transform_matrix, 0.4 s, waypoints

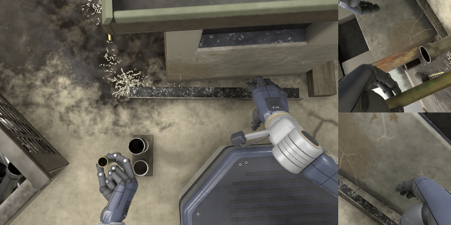R 359 39 227, 0 0 -100, 100 0 0, 96, tips 15 -12 123, 21 106 124, 4 106 125, -13 107 122, -28 104 102. L 232 422 294, 79 52 -31, -55 84 2, 18, tips 14 -31 124, 22 -63 125, 5 -64 125, -10 -43 56, -22 -42 51. Camera 283 262 978, 9 0 -100, -6 -100 -1
right matrix: -0.001 1.000 -0.002 0.359 1.000 0.001 -0.001 0.039 -0.001 -0.002 -1.000 0.227; gripper: 0.096; thumb: 0.015 -0.012 0.123; index: 0.021 0.106 0.124; middle: 0.004 0.106 0.125; ring: -0.013 0.107 0.122; little: -0.028 0.104 0.102
left matrix: -0.269 -0.547 0.792 0.232 -0.157 0.837 0.525 0.422 -0.950 0.017 -0.311 0.294; gripper: 0.018; thumb: 0.014 -0.031 0.124; index: 0.022 -0.063 0.125; middle: 0.005 -0.064 0.125; ring: -0.010 -0.043 0.056; little: -0.022 -0.042 0.051

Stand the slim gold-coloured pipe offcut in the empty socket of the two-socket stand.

left matrix: -0.325 -0.179 0.929 0.189 -0.055 0.984 0.170 0.366 -0.944 0.004 -0.330 0.296; gripper: 0.003; thumb: 0.018 -0.070 0.104; index: 0.020 -0.041 0.116; middle: 0.005 -0.044 0.116; ring: -0.010 -0.044 0.056; little: -0.021 -0.041 0.052
